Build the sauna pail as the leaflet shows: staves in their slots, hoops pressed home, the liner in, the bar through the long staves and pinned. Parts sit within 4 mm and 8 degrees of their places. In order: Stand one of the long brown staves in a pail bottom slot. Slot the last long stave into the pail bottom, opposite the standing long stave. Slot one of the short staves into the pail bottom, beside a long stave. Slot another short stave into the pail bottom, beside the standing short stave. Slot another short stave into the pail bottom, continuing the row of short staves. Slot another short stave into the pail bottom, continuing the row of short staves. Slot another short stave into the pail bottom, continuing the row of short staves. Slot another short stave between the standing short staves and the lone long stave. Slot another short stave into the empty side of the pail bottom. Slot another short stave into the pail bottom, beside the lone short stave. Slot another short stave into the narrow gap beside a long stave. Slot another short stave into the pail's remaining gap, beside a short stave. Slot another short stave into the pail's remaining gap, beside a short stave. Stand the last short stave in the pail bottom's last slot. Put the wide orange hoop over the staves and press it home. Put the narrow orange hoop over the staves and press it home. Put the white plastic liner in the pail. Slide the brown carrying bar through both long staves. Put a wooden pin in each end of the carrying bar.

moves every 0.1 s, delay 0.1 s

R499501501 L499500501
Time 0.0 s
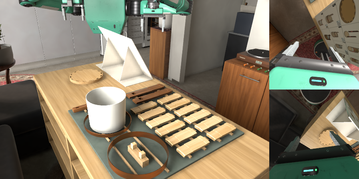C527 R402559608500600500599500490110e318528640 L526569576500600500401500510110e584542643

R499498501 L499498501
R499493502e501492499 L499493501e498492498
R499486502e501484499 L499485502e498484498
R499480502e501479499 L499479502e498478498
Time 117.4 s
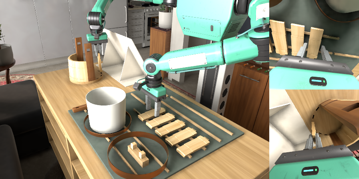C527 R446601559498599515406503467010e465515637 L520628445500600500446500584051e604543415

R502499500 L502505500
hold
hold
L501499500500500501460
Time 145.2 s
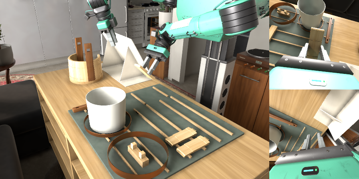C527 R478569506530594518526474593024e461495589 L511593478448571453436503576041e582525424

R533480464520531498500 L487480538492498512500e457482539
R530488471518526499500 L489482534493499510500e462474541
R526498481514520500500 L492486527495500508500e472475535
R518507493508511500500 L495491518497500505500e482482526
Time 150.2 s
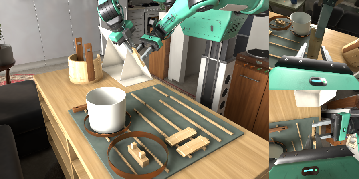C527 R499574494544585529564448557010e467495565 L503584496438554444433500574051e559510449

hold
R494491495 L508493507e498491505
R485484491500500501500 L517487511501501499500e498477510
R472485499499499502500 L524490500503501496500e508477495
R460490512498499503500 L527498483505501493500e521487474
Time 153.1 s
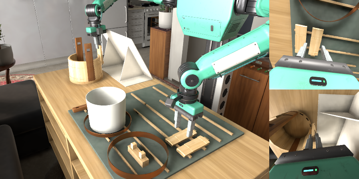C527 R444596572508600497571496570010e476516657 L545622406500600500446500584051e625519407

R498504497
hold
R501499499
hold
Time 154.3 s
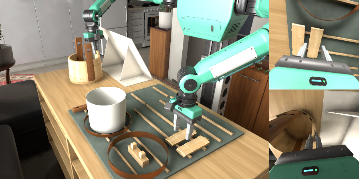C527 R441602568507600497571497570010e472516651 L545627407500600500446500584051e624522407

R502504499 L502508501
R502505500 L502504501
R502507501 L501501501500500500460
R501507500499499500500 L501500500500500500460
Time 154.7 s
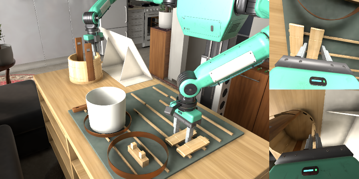C527 R441604568507600497571497570010e471516650 L545630407500600500446500584050e623524407

R500505500 L501500500500500500460
R500502500 L502499500500500500490
L501499500500500500490
L501499500500500500490
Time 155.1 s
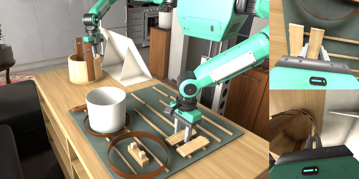C527 R441606568508600497570497571010e471517649 L545630407500600500446500584041e623524407

hold
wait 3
R501499500500500500500
hold
hold
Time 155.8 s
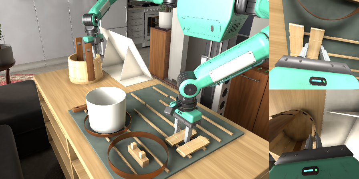C527 R441606568508600497570496571010e471517649 L545630407500600500446500584041e623524407

hold
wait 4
R501499500500500500518 L500492500
L499484502
L497477507500501502500
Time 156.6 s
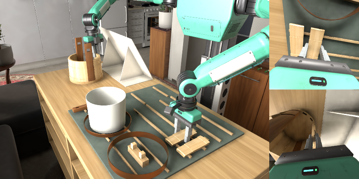C527 R440606568508600497570496571012e471517649 L545629407500600500446500584041e623523407

R502497500 L494474513499502504500
R501487500500500501500 L489477520499503506500
R501476499e503503506 L483483525498504508500
R504467496500501500500e502501503 L480487528498504508500
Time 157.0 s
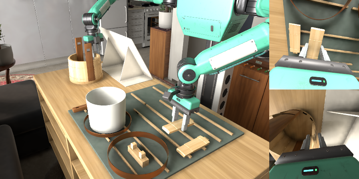C527 R440604568508600497570496571028e471516650 L541619412494600499448498585041e626518407

R510464491501502498500e499494498 L477487530498504509500
R519469477502505494500e490489482 L477486530498504509500
R528480464503507490500 L479485531498504509500
R531485457504508489500 L479484531498505509500e485493504
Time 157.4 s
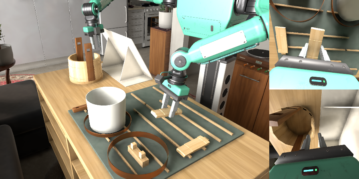C527 R445591563511599498573493568028e471515649 L531614425482598496454495589041e622516407

R530485456505508489496 L479483530498505509500
R530485457505508489500 L479484531497504509500
R530485457504508490500 L480486532497504509500
R527485454505508490500e487491452 L481485532497504509500
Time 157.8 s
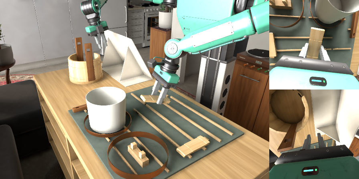C527 R458584544528596503578476557024e463511631 L521607438469595493461493592041e615513409

R524484451506508489500e488492444 L482484530497504509500
R520485450506508489500e491495443 L481484529496504509500
R516487450506507489500e494499443 L481484529496504509500
R513486451506507490500e497501443 L480483530496504509500
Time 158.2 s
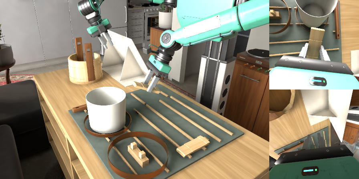C527 R468578523543590507579459545024e459507609 L512601451456589491467494594041e608513411

R511485451506507490500e500503442 L479482530496504508500
R508484450507507490500 L480482531496504508500
R504482449507507491500 L481484531496504509500
R501484448507507491500 L482484529496504509500
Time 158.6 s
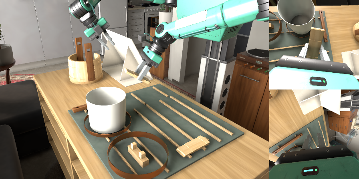C527 R472572501558581511575442531024e459508585 L502593464445582488474496596041e598513415

R500487450508506491500 L484484527497503508500
R506494459507505492500 L486487524497502506500
R513501470505504494500 L489490519497502505500
R514507486 L492492513
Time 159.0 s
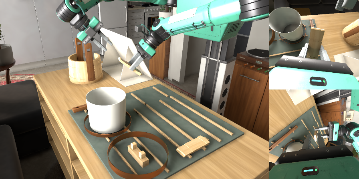C527 R473567479569571515569429517024e466512559 L494587476435575487478499598041e589514420

R512509499 L495495509499501502500
R507505504 L498497505
hold
R501499500 L501499500
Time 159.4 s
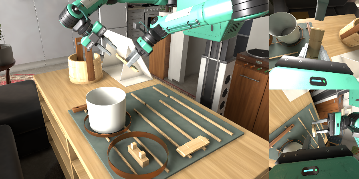C527 R478570476571569515567427514024e467515556 L491585480433573486480500598041e586514422

hold
hold
hold
hold
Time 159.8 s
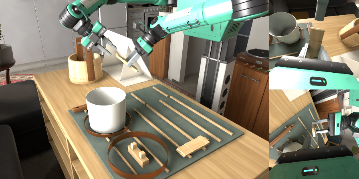C527 R478570476571569515567428514024e467515556 L491585480433573486480500598041e586514422

hold
hold
hold
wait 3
R506504502
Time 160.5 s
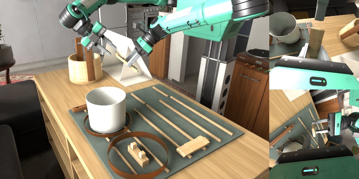C527 R477570476571569515567428514024e467515556 L491585480433573486480500598041e586514422

R511508504
R513511505
R513511504
R512509503
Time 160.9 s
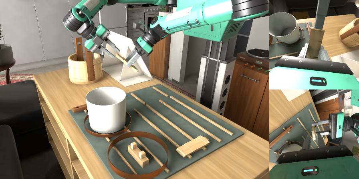C527 R481574477571569515568428514024e466515558 L491585480433573486480500598041e586514422

R509506503
R505503503
hold
hold
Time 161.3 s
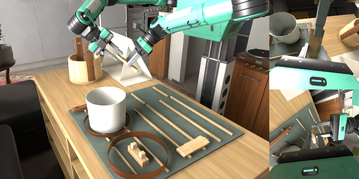C527 R484576478571569515567428514024e466517559 L491585480433573486480500598041e586514422

R502499500500501500476
hold
hold
hold
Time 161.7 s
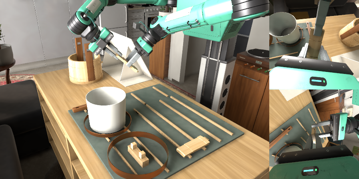C527 R484576478571569514568428514010e465517560 L491585480433573486480500598041e586514422

L501499501500500500514
L501499501500500500510
hold
R501499501
hold
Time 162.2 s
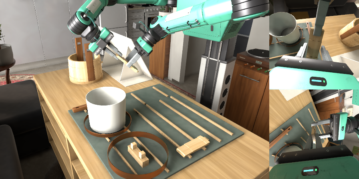C527 R484577478571569514568428514010e465517560 L491585480433573486480500598051e586514422

hold
R493507498 L508492502
R484513499500499500500 L516484502
R476503510497496502500 L525483494501499498500e518483491
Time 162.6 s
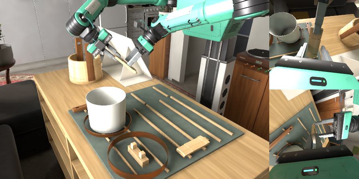C527 R482579478571569514567427514010e466518559 L493583480433573486480500598051e587513422

R470487522494494506500 L531487484502498495500
R468476530492493507500 L531498475504497493500
R469472534492492507500 L527510467505496492500
R470473536492492507500 L524518462505496491500
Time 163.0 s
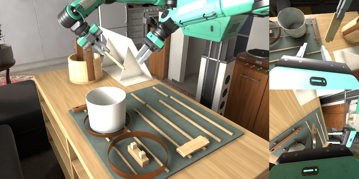C527 R468573487564575513571435527010e463515565 L506580472439578487476497597051e598507416

R471475538492491507500e494480534 L523520460504496490500
R474480540493491507500 L523519460504496490500
R477484543493490507500 L524517460504496491500
R480490547493490507500 L526517460504496491500e528501492
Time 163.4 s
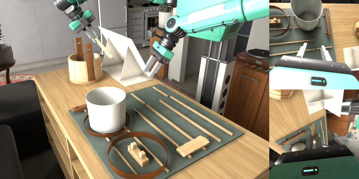C527 R455564504554583512573447544010e460506582 L516589454451587490470494595051e612508411

R482495549493490508500 L526517460504495491500e525499494
R485500552494490508500 L525517461504495490500
R488502553494490507500 L525517462504495490500
R491501553495490507500 L525516461503495490500
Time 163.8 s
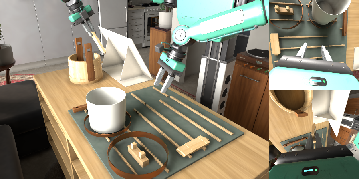C527 R447563526542590510570461560010e459504604 L527597437464593493463493593051e624508408

R494501553495490507500 L525516460503496490500
R495502553495490507500e511503547 L526517459503496491500
R494503552496490507500 L526517459502495491500
R493504551496490507500 L526516459502495490500
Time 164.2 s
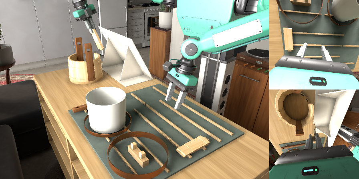C527 R443564549531595508563473573010e463505628 L538605419478598496456494589051e632511406

R493507551496490507500 L526516459502495490500e505506499
R491509551496489508500 L525516460502495490500e502507499
R490514549497488509500 L524515462502495491500e498508500
R491524541497487509500e520519532 L520518471501496493500e495510499
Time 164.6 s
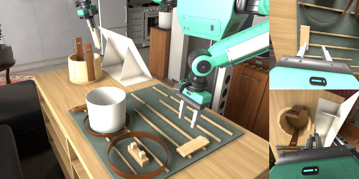C527 R439568571519598505553486584010e471510649 L548612402493600499448497586051e636514406

R493534531497487509500e517515525 L513520481500498495500e492512500
R494541513498488509500 L506518490500499497500e489510500
R496547498498490508500 L502515497e491509500
R497541488499494505500e491504489 L500507500e495503501
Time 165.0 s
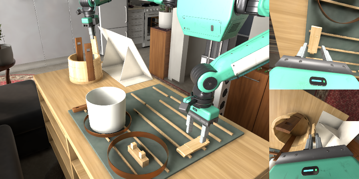C527 R435584581505600504537495593010e478517660 L553620395500600500446500584051e634518406

R497532485499497503500
R497521487
R497511490
R499506495
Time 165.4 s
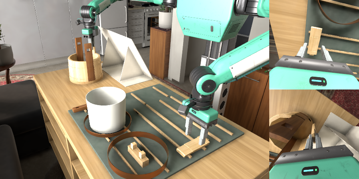C527 R433597575501600503533497594010e475518655 L553621395500600500446500584051e633519406

hold
hold
hold
hold
R502502498 L502506500
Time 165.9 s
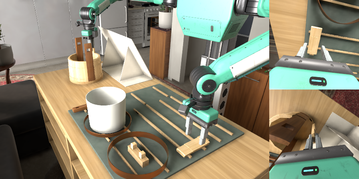C527 R433598575501600502534497594010e474518653 L553621395500600500446500584051e633519406

R502505496500499500500 L504513500
R501507496 L504516500
R501507497 L502515500
R501507500 L502512500
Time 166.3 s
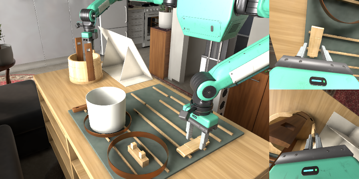C527 R433601573501600503533497594010e473518652 L554627394500600500446500584051e632521406

R501506501500500500500 L502509501
R501506501 L501504501
R501507501 L501501500500500501460
R501506500 L501500500500500500460
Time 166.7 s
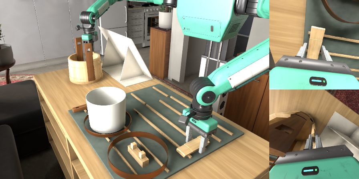C527 R433604573501600503533497594010e472519651 L554630395500600500446500584051e631524406

R501505500 L501499500500499500460
L501499501500499500490
R501504501 L501499501500500500490
L500499501500501500490
